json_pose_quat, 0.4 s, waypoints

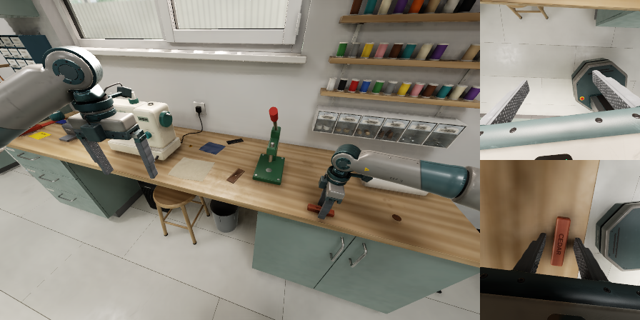R 594 -270 18, 0 0 -100, -97 24 0, 56. L 463 363 273, 0 0 -100, 0 -100 0, 128. Base. Camera 141 11 587, 79 9 -61, 11 -99 0
{"right": {"position": [0.594, -0.270, 0.018], "rotation": [0.000, 0.617, -0.787, -0.001], "gripper": 0.056}, "left": {"position": [0.463, 0.363, 0.273], "rotation": [0.001, 1.000, 0.000, -0.001], "gripper": 0.128}, "base": [0.000, 0.000, 0.000]}

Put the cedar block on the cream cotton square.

{"right": {"gripper": 0.016}, "left": {"position": [0.463, 0.363, 0.274], "rotation": [0.000, 1.000, 0.000, 0.000]}}
